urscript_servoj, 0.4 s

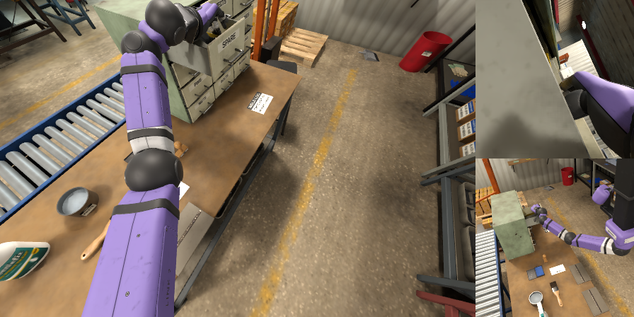R joints -40 74 48 47 -46 -52, 735 391 352, 59 -20 -78, 76 46 46, 2, tips 21 48 119, 22 69 122, 6 61 120, -13 83 120, -28 85 106. Torso joints 213. Base. Camera 256 33 619, 42 24 -88, 50 -86 0
servoj([-0.6917, 1.2995, 0.8459, 0.8128, -0.8054, -0.9015])
rq_move(250)
set_thumb([0.021, 0.048, 0.119])
set_index([0.022, 0.069, 0.122])
set_middle([0.006, 0.061, 0.120])
set_ring([-0.013, 0.083, 0.120])
set_little([-0.028, 0.085, 0.106])
set_torso([0.213])
set_base([0.000, 0.000, 0.0000])

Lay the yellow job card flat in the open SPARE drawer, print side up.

servoj([-0.7146, 1.3410, 0.8273, 0.9209, -0.9169, -0.9242])
rq_move(162)
set_thumb([0.016, 0.025, 0.121])
set_index([0.021, 0.074, 0.123])
set_middle([0.004, 0.071, 0.123])
set_little([-0.028, 0.085, 0.105])
